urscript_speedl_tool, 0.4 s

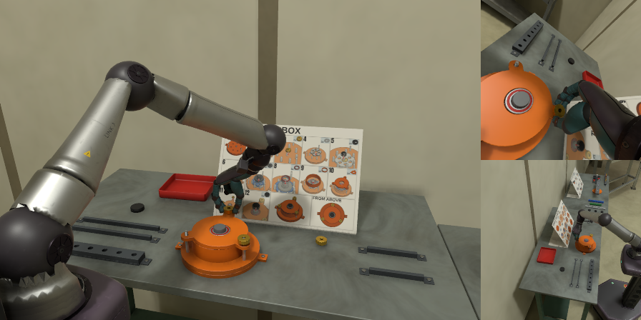R -39 497 912, 0 100 0, -90 0 44, 21, tips 14 28 124, 24 64 125, 6 65 125, -10 40 57, -21 40 52. Base. Camera 586, -1 36 93, 100 1 0

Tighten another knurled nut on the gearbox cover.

speedl(in_tool([0.000, 0.001, 0.000, -0.01, -0.01, 2.07]), a=5)
rq_move(238)
set_thumb([0.001, -0.005, 0.003])
set_index([0.000, 0.000, 0.000])
set_middle([0.001, 0.003, 0.001])
set_ring([-0.002, 0.003, -0.003])
set_little([-0.001, 0.002, -0.002])
set_base([0.000, 0.000, 0.000])
